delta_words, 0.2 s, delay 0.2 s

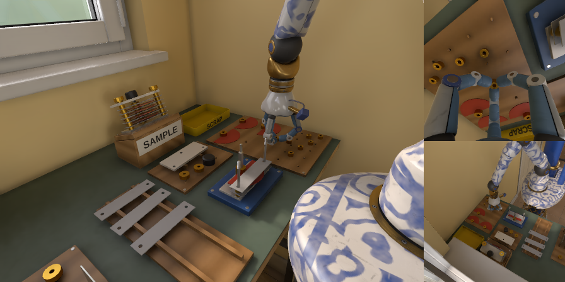R 164 338 586, 0 100 0, -99 0 15, 10, tips 0 -13 132, 11 6 132, -11 6 132. Base. Camera 365, -2 49 87, 100 5 0

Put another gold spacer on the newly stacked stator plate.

R left 20 up 84 near 36 tipaway 0 close 10t500507496i491495493m509495493 B500500500
